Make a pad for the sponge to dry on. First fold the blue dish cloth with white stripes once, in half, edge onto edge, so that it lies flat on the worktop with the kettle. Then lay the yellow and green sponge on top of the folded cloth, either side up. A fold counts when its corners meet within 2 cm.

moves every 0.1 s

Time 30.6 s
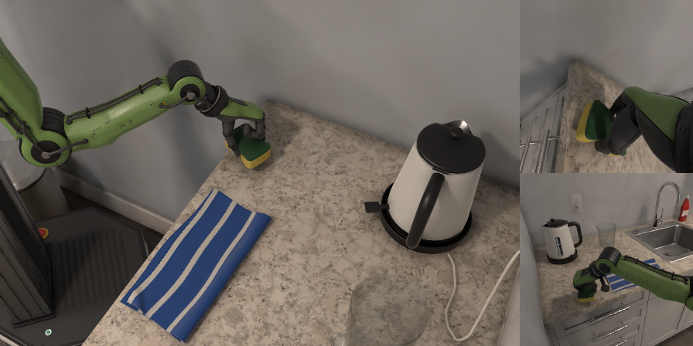C551 R492727454516595472588499547023t515519624i515571625m507544565r490541557e397695429

R487476462501515500500t500504499i501495499m500500503r500500503
R485486456500516501500m500500504r500500504
R484494453498516502500t500505499i501495499m500500504
R483498452497516502500t500505500r500499502
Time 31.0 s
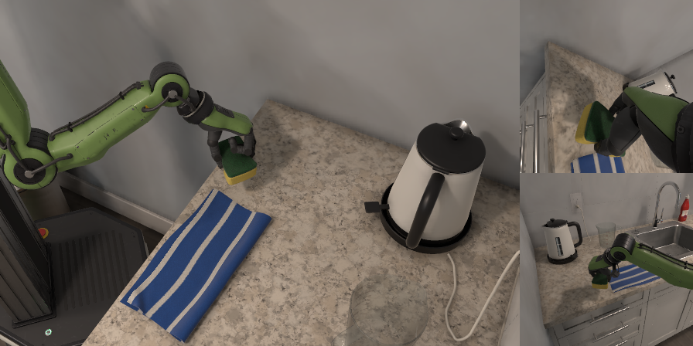C551 R485718435508595470597500523027t515516624i515573626m507544569r490541561e394693414

R483499451497516501500m500500502r500499502
R483499451496516501500m500500502
R483499452496516501500i500495500
R483499453495516500500r500500501
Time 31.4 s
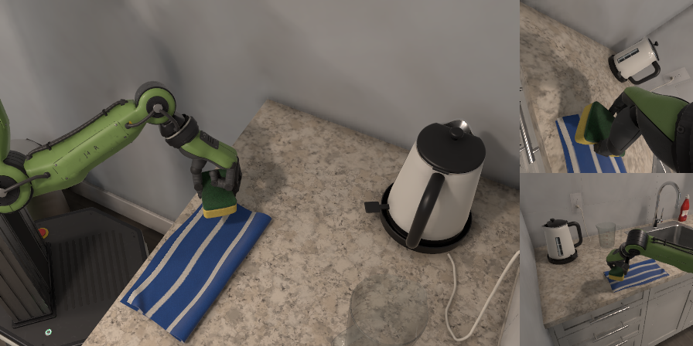C551 R477718413498593465600501498029t515515625i515574626m507544572r490540563e390686396

R483501453495515500500
R484505454495515500500r500500501
R487515461498515500500m500500501
R491526470502513499500
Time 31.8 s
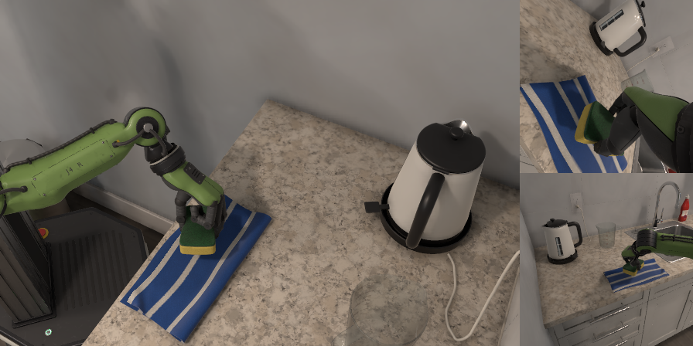C551 R470721394490592461597501476029t515515625i515575626m507544572r490540564e386677382

R495528483504510498500
R498522493505507498500
R499513499503504499500
hold
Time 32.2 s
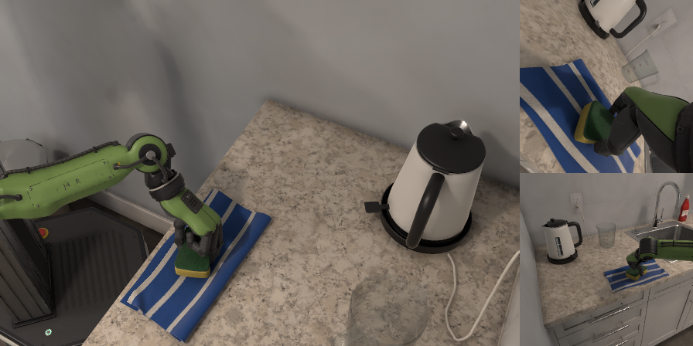C551 R468731390488594468594500465029t515515625i515575626m507544573r490540564e383678382

hold
Rt500506500
R500500500
Rt500505500i501494499
Rt500498500i500502500r500500501
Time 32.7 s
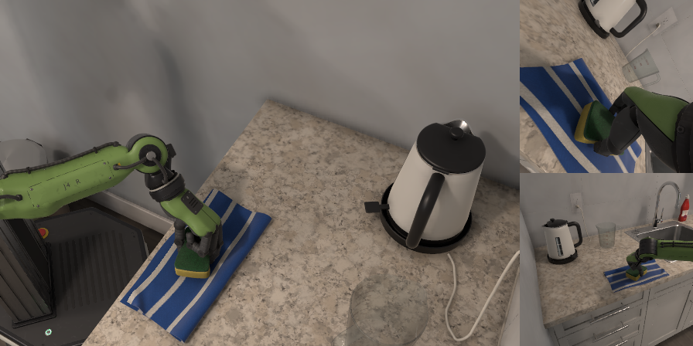C551 R468731390488594468594500465030t515515625i515575626m507544573r490540564e383678382

Rt500488500i500515500m499500501
Rt500483499i500520499m499500502r500500502
Rt500485499i501517498r500500501
Rt500491499i501509499m500500501
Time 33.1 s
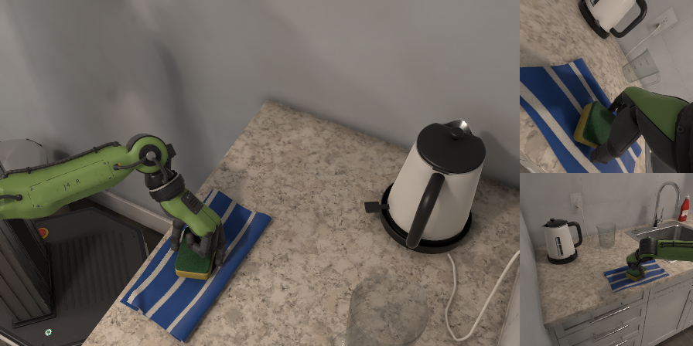C551 R468731390488594468594500465055t515499625i515594626m506544574r490540566e383678382

Rt500497500i500503500
hold
R500496501t500501500i500499500
R500486502499501500500
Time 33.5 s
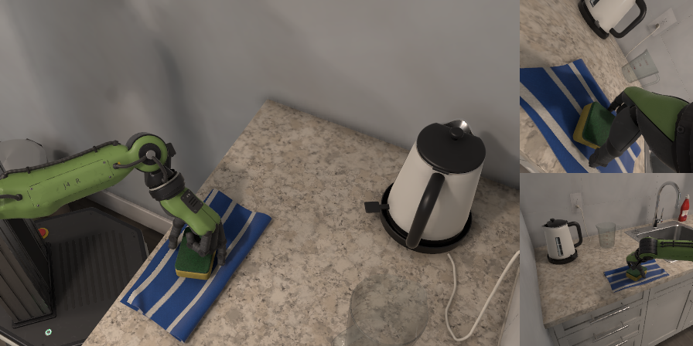C551 R468730390487594468593500464059t515496624i515597625m506544574r490540566e384678382

R500474504497501500500
R497464506495501500500
R493457506494502500500
R489456505494502500500
